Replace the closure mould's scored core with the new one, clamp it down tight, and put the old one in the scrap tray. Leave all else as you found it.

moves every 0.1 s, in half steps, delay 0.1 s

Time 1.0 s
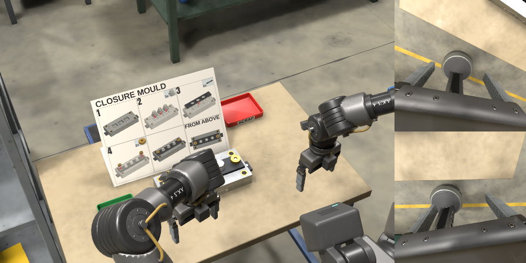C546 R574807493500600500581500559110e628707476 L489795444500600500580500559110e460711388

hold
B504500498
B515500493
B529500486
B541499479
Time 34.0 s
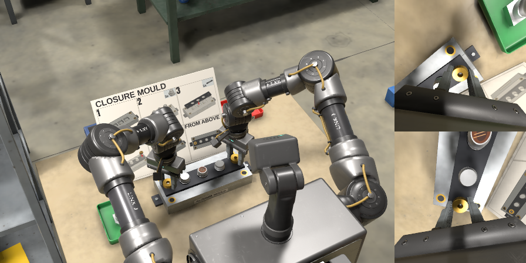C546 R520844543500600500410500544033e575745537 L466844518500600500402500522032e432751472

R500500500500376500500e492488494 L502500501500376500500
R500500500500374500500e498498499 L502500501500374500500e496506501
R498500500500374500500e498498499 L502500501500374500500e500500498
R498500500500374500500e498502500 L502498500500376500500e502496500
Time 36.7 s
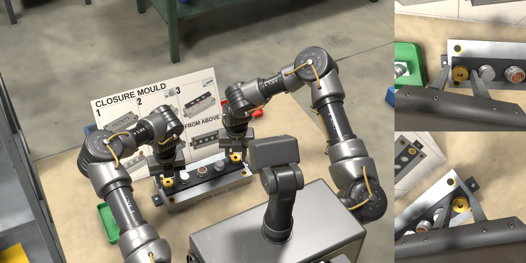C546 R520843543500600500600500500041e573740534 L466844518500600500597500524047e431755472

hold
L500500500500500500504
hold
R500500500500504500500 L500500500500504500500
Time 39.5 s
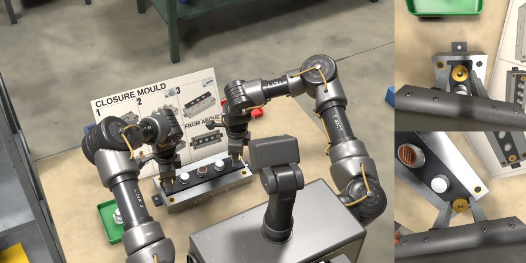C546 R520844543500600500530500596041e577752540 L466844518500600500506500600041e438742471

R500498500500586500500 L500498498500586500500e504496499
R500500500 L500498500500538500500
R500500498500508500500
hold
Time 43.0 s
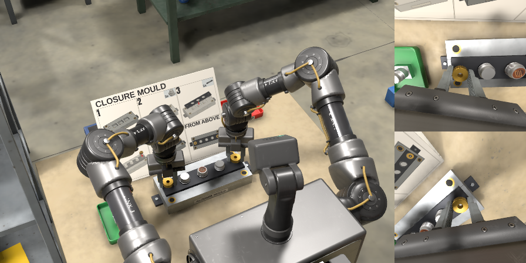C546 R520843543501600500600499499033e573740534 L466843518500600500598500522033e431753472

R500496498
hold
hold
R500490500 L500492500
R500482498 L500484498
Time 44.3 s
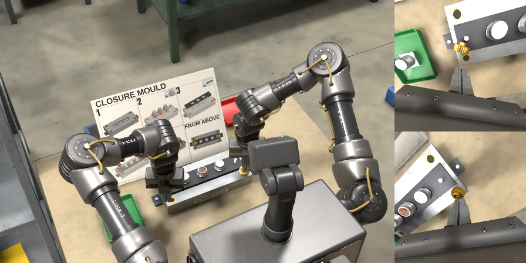C546 R531842523500600501600500499000e581737534 L466843494500600501599500484000e419749463

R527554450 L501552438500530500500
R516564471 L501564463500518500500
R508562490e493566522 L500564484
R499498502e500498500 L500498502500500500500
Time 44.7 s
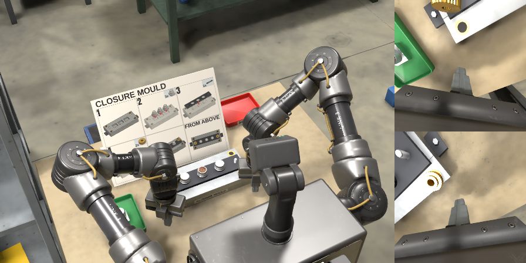C546 R536853516500600500600500499000e579747538 L467853484500600501595500470000e416758463

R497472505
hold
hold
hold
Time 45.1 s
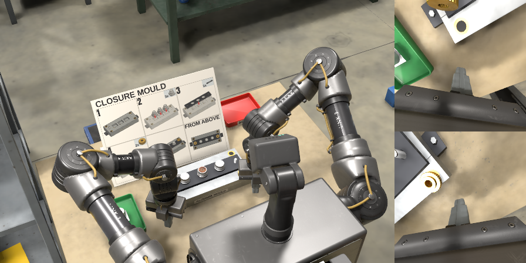C546 R535850516500600500600500499000e579743537 L467851485500600501596500470000e417755463

R499494504498512500514 L497492505498514500508
R499484502498526500518 L499476504494532501519
R498468500494548501500 L500456502491558504500
R498460500492568502513 L499442504489578507519
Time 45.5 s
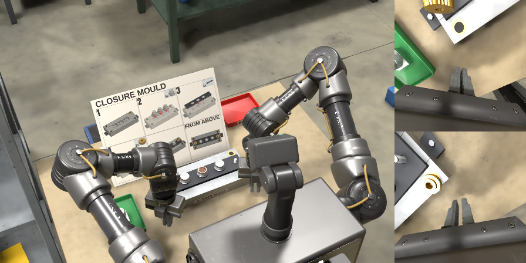C546 R535847517500600498598500481018e581741537 L466846486499600498586500450019e418751463

R495458503489580505500e544480495 L497442511488592511500e549430506
R491464506485586508505e553488497 L494450516486596518505e575416512
R488476509483586514500e565506503 L491468521486596526500e594430522
R486486512482586521503 L488482528489594531503e598454529
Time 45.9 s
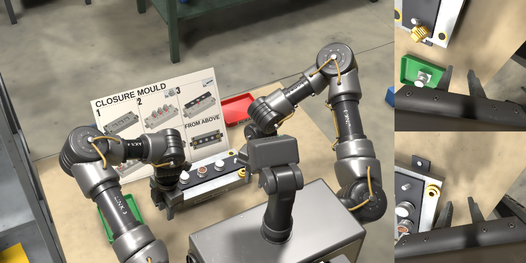C546 R533841518493599492575500434034e592740536 L465837488487599494544500410034e432736465

R483492514483586525500 L486494534495594536500
R482496519486584528504 L485496541501594539503
R480498519491586531500 L488498542508596539500
R481498521497586530503e549530500 L490496544513594538504
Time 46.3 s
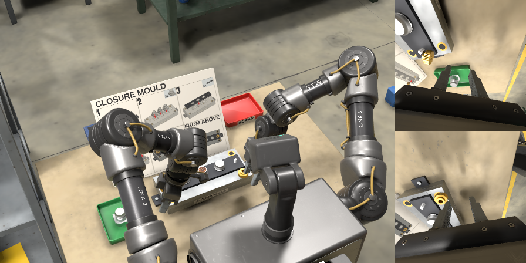C546 R530839521469595493523500403041e607747538 L462835496461592509478500403040e449732471

R483498525501586531500e523520501 L493496545521594534500e541496508
R484498527506586532504e495510505 L496494544526594531503
R486496528511584528500e452494508 L500494543530590523500
R488498526514578525503e398474505 L506496540531586517503
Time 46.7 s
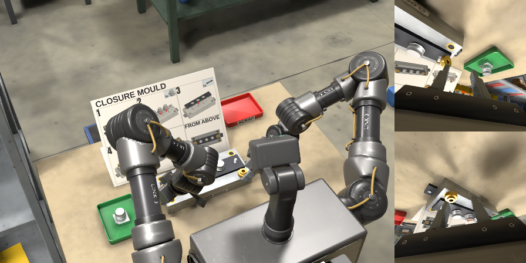C546 R527839527453586519462500407048e606749539 L462834505460577550422499438047e453732472

R491498521513560518500 L503498530525568510500
R493496514511542512500 L501498520520548505500
R497498511508532508500 L506498515516536500500e391554475
R500498508508528506500 L511498512515534501500e362578458
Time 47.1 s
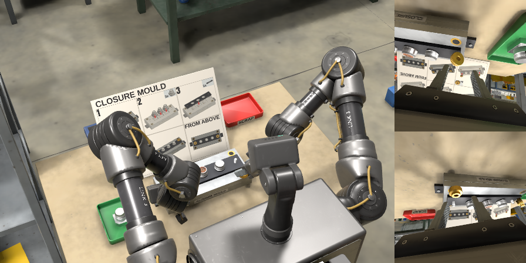C546 R525838531456577546428500431051e584742537 L463833511485564575402500480050e435741469

R500498510507526504500 L509498510513532501500e338606435
R498498509509526504500 L502500510512530499505e333630409
R498498509509526504500 L500498510514528499500e344648386
R499498506507524504500e377482436 L500496508514526499500e373648379
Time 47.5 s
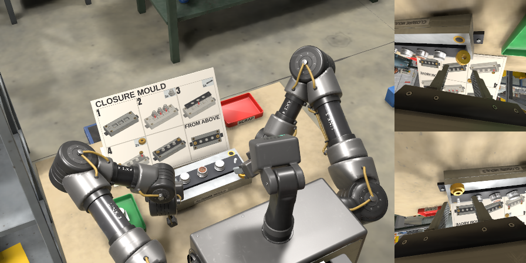C546 R525838532461573556418500443051e557735527 L464834514499559581400500499054e405764454

R501498506505516503500e427492456 L498490507512518499497e422604408
Le466552453
hold
L506500501
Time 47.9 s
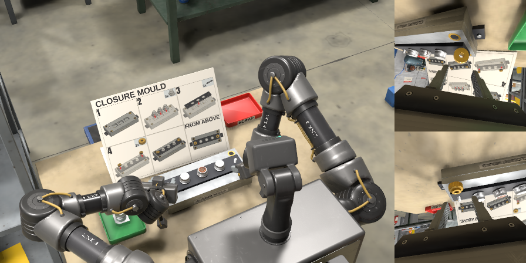C546 R525838533465571562413500451051e548734522 L464833515508553584400499509052e395777443

hold
hold
hold
hold
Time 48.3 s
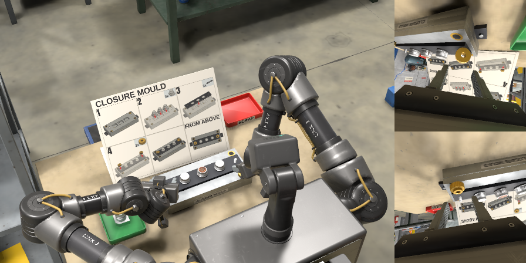C546 R525838533465571561413500451051e548734522 L464833514508553584400500509052e395777442

hold
hold
hold
hold
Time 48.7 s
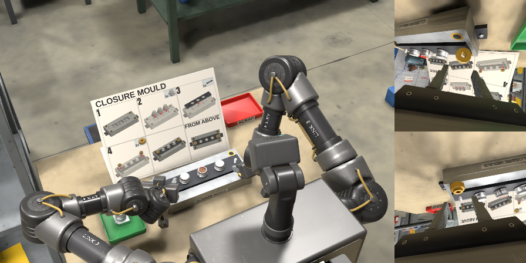C546 R525838533465571561413500451051e548734522 L464833515508553584400500509052e395777442

hold
hold
R500508500 L502506500500502500503
R500514500500500500503 L502516500500506500500
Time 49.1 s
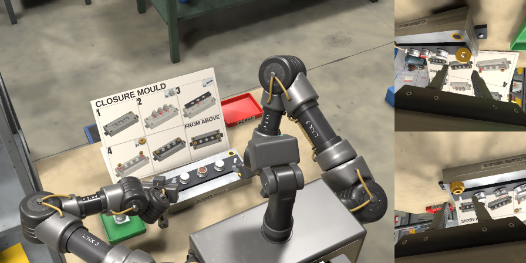C546 R525838533465571561413500451051e547734522 L464833515508553584400500510052e395778442

R498524500 L500528498500508500500
R498530500 L498534499500506500495
R500530500500500500496 L498534499502504500500
R502524500 L500528500
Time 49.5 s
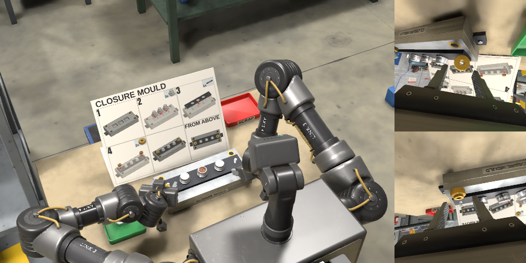C546 R525843533465571561413500451054e544740523 L464839514512554584401500514055e392790435

R502518500 L502518500
R500510500 L502508500500500500500
R500504500
L500502500
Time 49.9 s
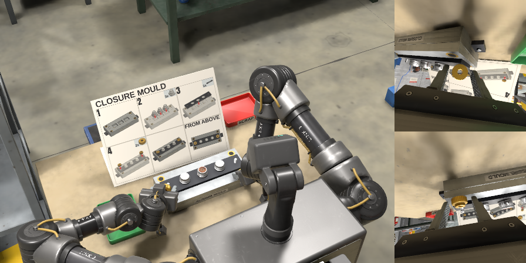C546 R525846533465571562413500451050e542743523 L464842514512553584401500514050e392794433

hold
R502502500500500500460 L500500500500500500460
R502502500500500500460 L500500500500500500460
R500502500500500500460 L500500500500500500460
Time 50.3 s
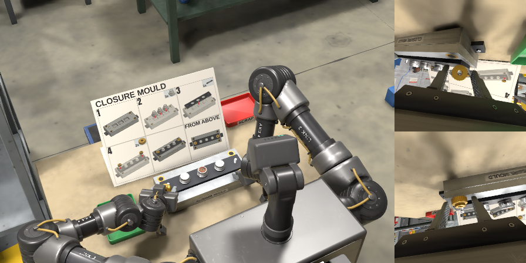C546 R525846533465571562413500451044e542743522 L464842514512553584401500514050e392795433

R500502502500500500463 L500500500500500500460
L500500502500500500467
hold
hold
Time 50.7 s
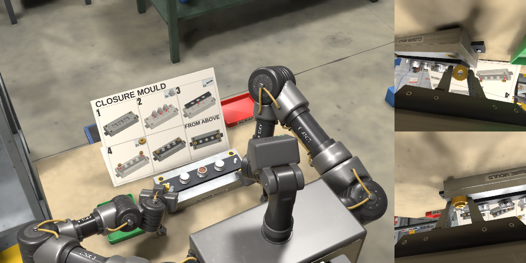C546 R525846533465571562413500451033e542743523 L464842514512553584401500514032e392795433

L500500500
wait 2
R500496500 L500494500
R500488500 L500486500
R500478500e529480509 L500474498
R501472498498498499500e562482528 L502468493498500500500
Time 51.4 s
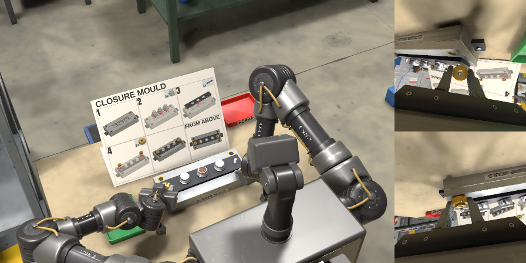C546 R525844533465571561413500451033e544741523 L464839514512553584401500514032e392791434

R504476491488488493500e628488559 L504470491492498500500
R506486484478476487500e679500573 L503476489482494502500
R509498477470464479500e703534571 L502492483468490504500
R511506470464454470500e679546549 L498508476456484505500
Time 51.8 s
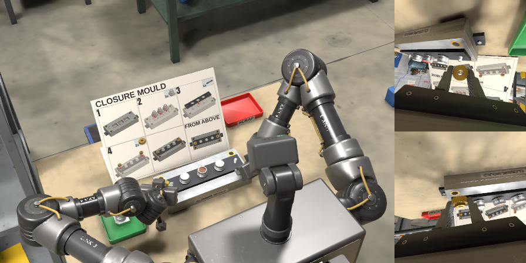C546 R526841530466582547421502439033e575742536 L465835511510563577401501512032e397771445

R514508464460448464500e623530521 L492514469446478505500
R512508458460442456500 L490518459435476506500
R514510455463440449500 L492520450431474503500e570422542
R519508460467440442500 L498520449429474497500
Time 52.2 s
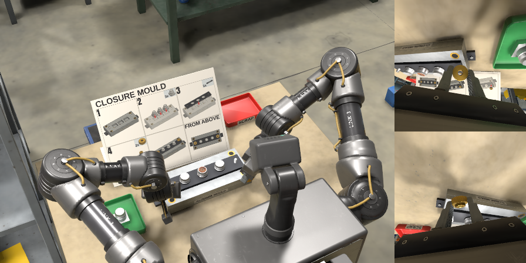C546 R529843522482598511451501413033e589745538 L464839504498589545400500495032e412750457

R524508465474440438500 L502516450428474493500
R525506467482440436500 L504514450427474489500
R525504469490440434500 L506512451429474487500
R524502473496440433500e329484433 L508510451432474482500e523522525
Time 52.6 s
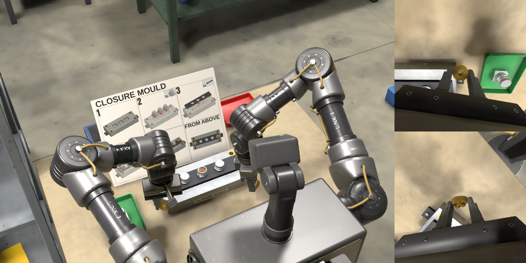C546 R535845516525597499493501400032e565742533 L464842494501600496403500476032e419749462

R523502478503442435500e327494415 L511510452435476479500e527516524
R522502482511442437500 L512512456439478480500e525524525
R519508485514450447500 L510520467453482483500e518538524
R512522491512466464500 L507532480470488487500
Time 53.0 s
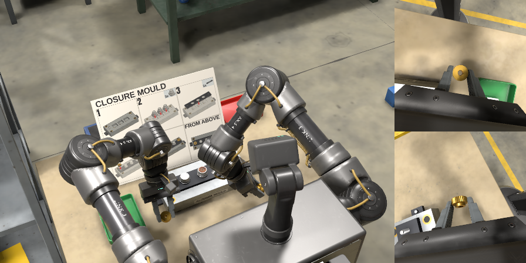C546 R539846512560577521533500406032e532744515 L466845485518589457408500461032e423754467

R507532496507480480500 L503538489484494494500
R504532499504490491500 L501532496493498498500
R502522501 L502520500
R500510500
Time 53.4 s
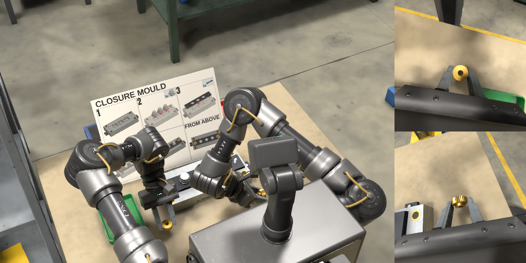C546 R540851512565570529542500409032e524752510 L466852483522585451409500459032e423760469

hold
hold
hold
R502506500 L500506500
R502512500 L500514500
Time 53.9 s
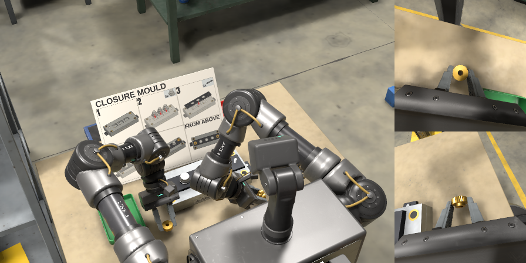C546 R540852511564571529541500409032e524752511 L466852483522585452409500459032e423761469

R500520500 L500522500
R500522502 L500524500
R500518500 L500520500
R500510500 L500512500
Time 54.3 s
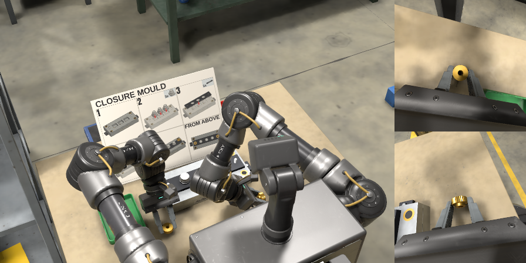C546 R540856512564571529541500409032e523756511 L466857483522585451409500459032e424764470

R500504500
hold
hold
hold
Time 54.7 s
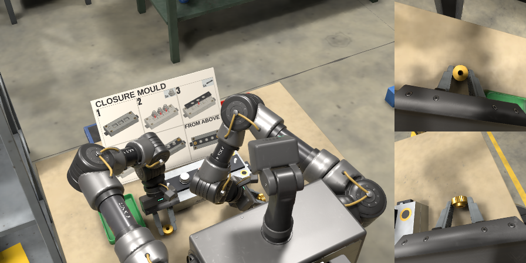C546 R540857512565570530541500409032e522757511 L466857483522585452409500459032e424765470

R500500500
hold
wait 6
R500500500500500500519 L500502500500500500514
hold
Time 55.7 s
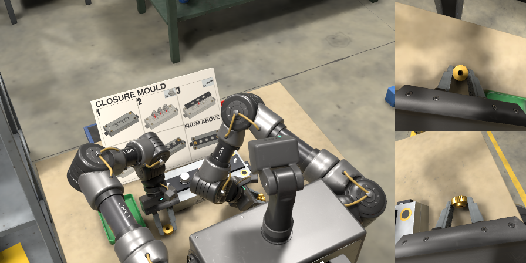C546 R540857512564571529541500409032e523757511 L466857483522585452409500459045e424765470

hold
hold
hold
hold
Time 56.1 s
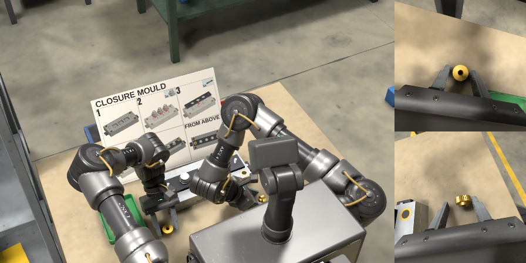C546 R540857512564571529541500409051e523757511 L466858483522585452409500459046e424765470

R500500500499500502500 L502498500
R502500500495500512500 L502490500
R502498500491500523500 L500480500
R504496501483500539500 L499468502505500503500
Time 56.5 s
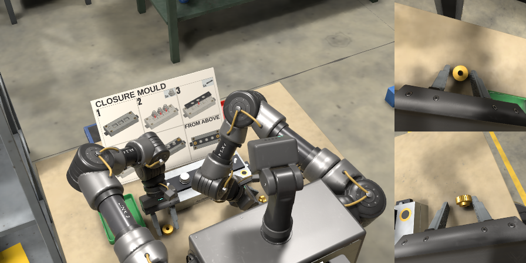C546 R540857512559576527542500409051e527754515 L466856483522585452409500459046e424763470

R502494500474500554500 L499456502514500507500
R500490500469500565500 L498450507530500513500
R500488498468500572500 L498448509544500518500
R497486497468502572500e728498573 L497448513551500522500
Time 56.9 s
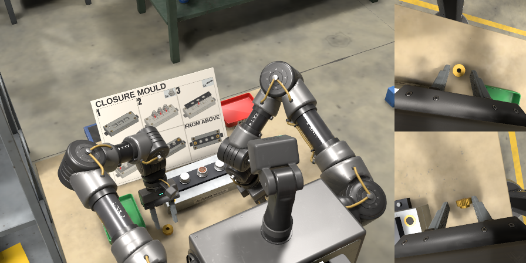C546 R540855511514599507542500409051e560745533 L466845485512596473409500459046e418754464

R497488497466502572500e742532554 L495452514551500524500
R495496497466500572500e753568530 L495464512542500519500
R498502499468500572500e745600501 L498478509528500512500
R498506499468500572500e728618473 L499490504
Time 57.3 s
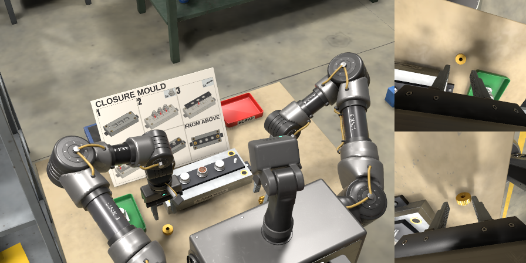C546 R539854511471595486541500409051e609757540 L465839487501600498409500459046e417745458

R498504500468500572500e700616449
R500504500470500569500e656604439
R502502501472500562500e610588444
R503498503479500548500e566558459
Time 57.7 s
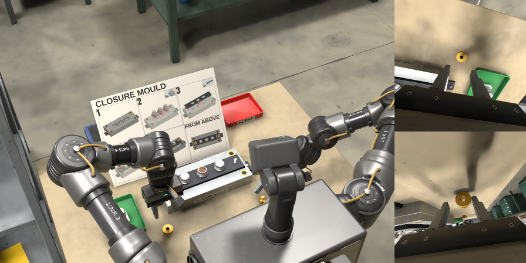C546 R539854511432566469541500409051e642777529 L465838487500600500409500459046e417744458

R502502501485500532500e535538475
R500500500494500516500e516518488
R500502500e503506497
hold
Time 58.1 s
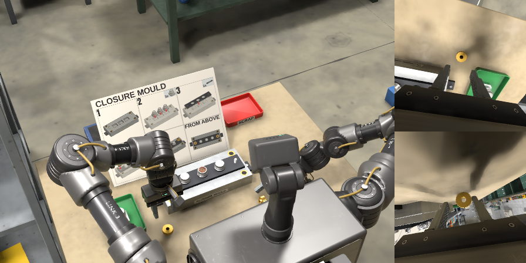C546 R539854511423553465541500409051e646782526 L465838487500600499409500459046e417744459

hold
R500500498500500500503
R501502498
R501504496498500500491
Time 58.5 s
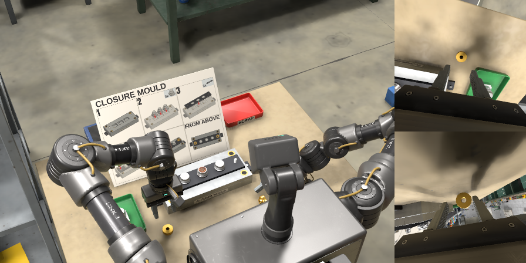C546 R539854511423553465541500409055e646782526 L465838487500600499409500459046e417744459

R503506495
R504508493500500500489
R505506495
R503504495
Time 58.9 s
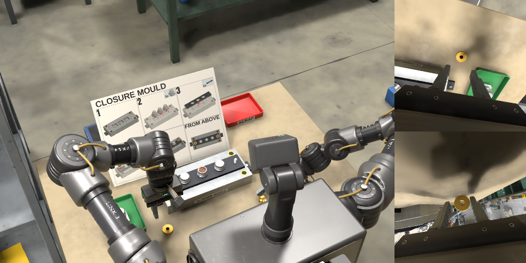C546 R540856510423553465541500409044e647783526 L465838487500600499409500459046e417744459

hold
hold
R500500500500500500460
R500500500500500500460
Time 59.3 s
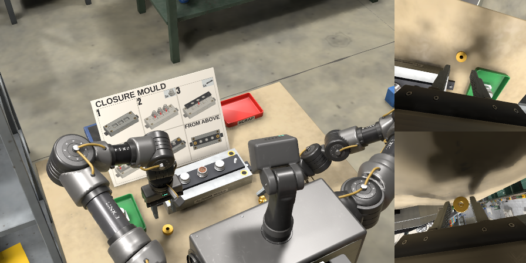C546 R540856510423553465541500409032e647783526 L465838487500600499409500459046e417744459

R500500500500500500468
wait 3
R500494500
R500486500501500496500
R498480500508500482500
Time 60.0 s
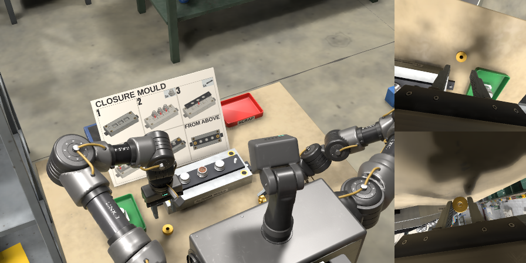C546 R540855510423554465541500409032e647783526 L465838487500600499409500459046e417744459

R497480503514500466500
R495484503524500447500
R495488505531500433500
R496488509533498426500
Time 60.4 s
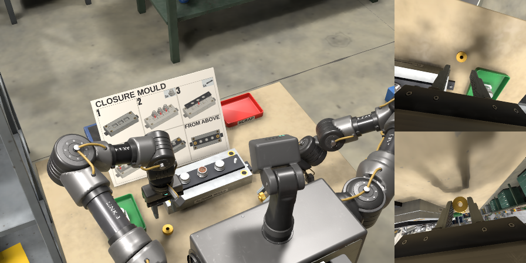C546 R540852510441576473541499409032e634770534 L465838487500600499409500459046e417744459

R497488513535500423500e280370550
R499496513537500423500e250378521
R501500512538500421500e231402488
R500506510536500421500e231440455
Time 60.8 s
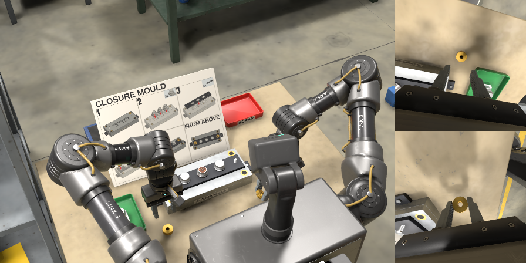C546 R540851513497600498541500409032e586747539 L465838487500600499409500459046e417744459

R496506507535500423500
R497512505531500433500
R497516503525500444500
R500522502514500466500
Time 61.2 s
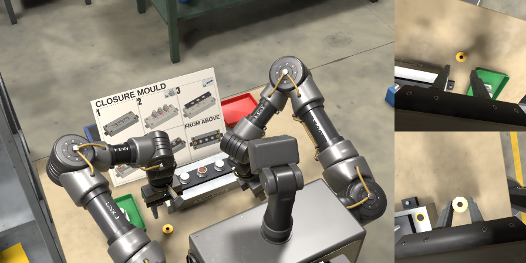C546 R539853514542589519541500409032e544747525 L465838487500600499409500459046e417744459

R502524500507500486500
R502518500
R500512500502500500500
hold
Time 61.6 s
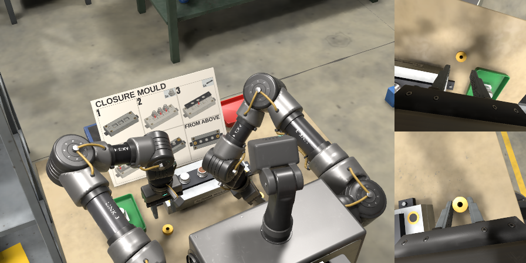C546 R539857514548585522541500409032e537752523 L465838487500600499409500459046e417744459

hold
hold
hold
R502502500498500500515
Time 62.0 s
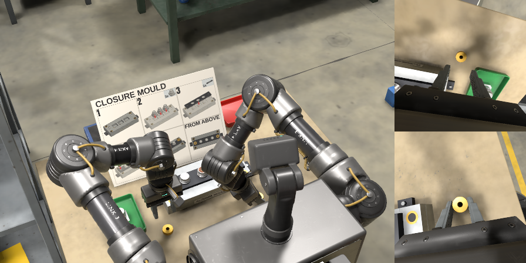C546 R539857514548585522541500409032e537752523 L465838487500600499409500459046e417744459

R502502500500500500514 L500500500
hold
hold
R500496500
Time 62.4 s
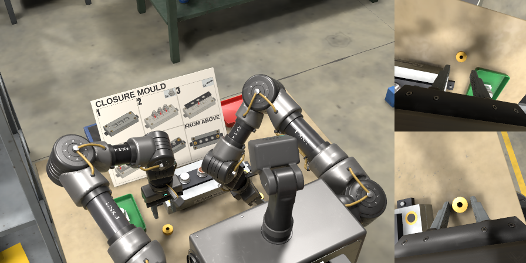C546 R539857514548585522541500409046e537752523 L465838487500600499409500459046e417744459

R500486500
R500470500
R500446500
R496428501498500500503e519426479
